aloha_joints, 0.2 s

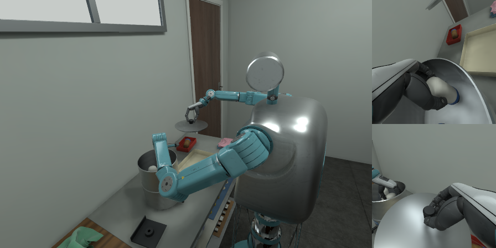R joints 78 49 -69 82 108 -50 9, 570 -177 370, -16 58 -80, 92 37 9, 22, tips 15 27 124, 21 67 125, 4 60 125. L joints 53 26 -45 87 48 -70 5, 568 127 233, 0 0 -100, -82 57 0, 47, tips 17 -15 124, 22 -77 125, 3 -77 125. Torso joints 399. Base. Camera -113 722 851, 58 -71 -41, -80 -60 -9
[0.925, 0.460, -0.792, 1.518, 0.830, -1.225, 0.094, 0.49, 0.017, -0.015, 0.124, 0.022, -0.077, 0.125, 0.003, -0.077, 0.125, 1.358, 0.863, -1.205, 1.425, 1.892, -0.880, 0.164, 0.22, 0.015, 0.027, 0.124, 0.021, 0.067, 0.125, 0.004, 0.060, 0.125, 0.399, 0.000, 0.000, 0.000]

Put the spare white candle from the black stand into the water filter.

[0.894, 0.403, -0.800, 1.596, 0.532, -1.365, 0.529, 0.62, 0.016, -0.009, 0.124, 0.022, -0.084, 0.126, 0.003, -0.083, 0.125, 1.359, 0.864, -1.204, 1.425, 1.894, -0.881, 0.163, 0.07, 0.016, 0.037, 0.123, 0.020, 0.061, 0.124, 0.004, 0.057, 0.124, 0.399, 0.000, 0.000, 0.000]
